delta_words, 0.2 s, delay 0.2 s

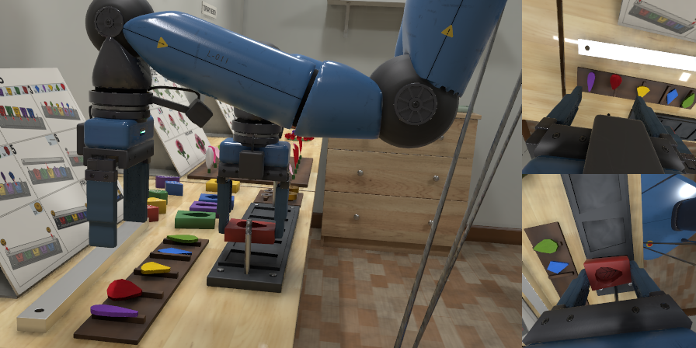R -1 233 813, 0 100 1, 99 0 -12, 70. L -153 192 654, 0 100 0, 12 0 99, 94. Camera 1016, 1 19 98, 100 -5 0

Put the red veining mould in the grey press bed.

R right 2 down 17 near 10 tipnear 1 close 6 L right 0
